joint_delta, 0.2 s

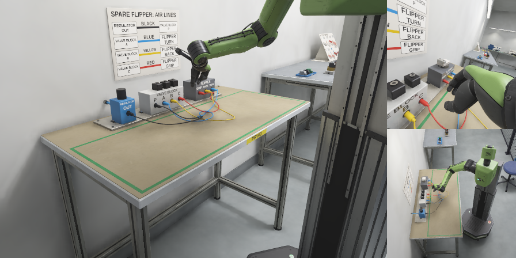R joints -19 49 105 -109 146, 275 -556 992, 16 -41 -90, -68 -71 20, 23, tips 15 28 125, 24 66 126, 6 66 125, -10 40 66. Torso joints 879. Base. Camera 576 607 1245, -23 -90 -37, -97 25 -1

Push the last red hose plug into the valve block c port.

R391537625500605499t500500500i500500500m500501500r500500500 B500500500
